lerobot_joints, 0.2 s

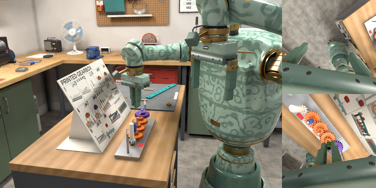R joints 99 24 -79 93 136 -127 92, 503 -92 135, -1 -1 -100, 38 -93 0, 13. L joints 136 50 -102 90 164 -135 91, 486 305 295, 0 0 -100, 0 -100 0, 110. Torso joints 287. Base. Camera 932 771 490, -44 -84 -31, -88 47 -3
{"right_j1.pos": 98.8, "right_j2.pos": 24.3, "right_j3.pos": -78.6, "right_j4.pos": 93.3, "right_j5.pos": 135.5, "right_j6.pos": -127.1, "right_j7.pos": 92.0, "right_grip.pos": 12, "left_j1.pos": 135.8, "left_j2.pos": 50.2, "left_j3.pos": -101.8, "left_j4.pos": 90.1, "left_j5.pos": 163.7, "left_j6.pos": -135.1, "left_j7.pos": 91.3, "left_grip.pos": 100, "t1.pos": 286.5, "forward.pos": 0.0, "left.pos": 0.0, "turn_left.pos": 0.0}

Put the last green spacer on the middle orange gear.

{"right_j1.pos": 96.3, "right_j2.pos": 19.0, "right_j3.pos": -77.3, "right_j4.pos": 87.6, "right_j5.pos": 131.3, "right_j6.pos": -126.6, "right_j7.pos": 92.1, "right_grip.pos": 0, "left_j1.pos": 136.1, "left_j2.pos": 50.1, "left_j3.pos": -101.9, "left_j4.pos": 90.1, "left_j5.pos": 164.0, "left_j6.pos": -135.2, "left_j7.pos": 91.5, "left_grip.pos": 100, "t1.pos": 285.4, "forward.pos": -0.1, "left.pos": 0.0, "turn_left.pos": 0.0}
